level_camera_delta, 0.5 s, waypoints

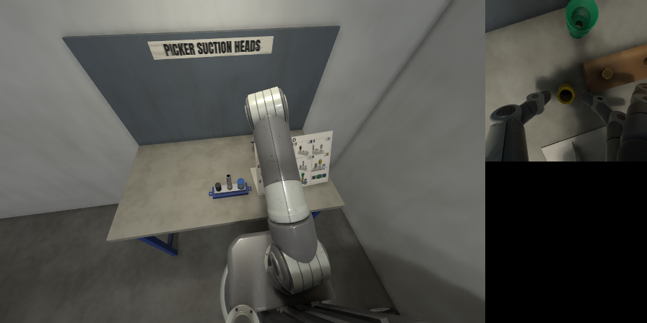R 133 765 736, 4 98 21, 98 0 -19, 55, tips 0 -40 176, 30 122 159, 0 38 178, -30 124 157. Base. Head -7 52. Camera 819, 0 78 62, 100 0 0

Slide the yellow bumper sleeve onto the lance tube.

R501515500500500500500t500499500i500503497m500500500r500499501 B500500500
